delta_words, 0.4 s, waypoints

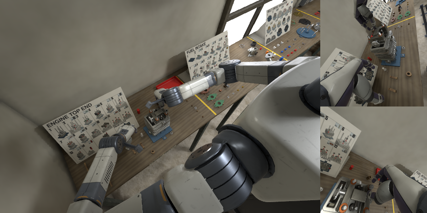R -5 721 476, 0 100 0, -40 0 92, 15, tips 15 27 124, 15 68 125, 6 44 69, -10 41 61, -21 40 55. L -151 780 296, 0 100 0, -22 0 -98, 81, tips 15 2 124, 24 -95 125, 6 -95 125, -10 -40 66, -21 -39 59. Base. Camera 950, 0 84 54, 100 0 0

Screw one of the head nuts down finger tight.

R up 1 ccw 27 open 2t500498500i500499500m500500505r500499505l500499503 L right 0 open 1t500500500m500500500r500500499l501501500 B500500500
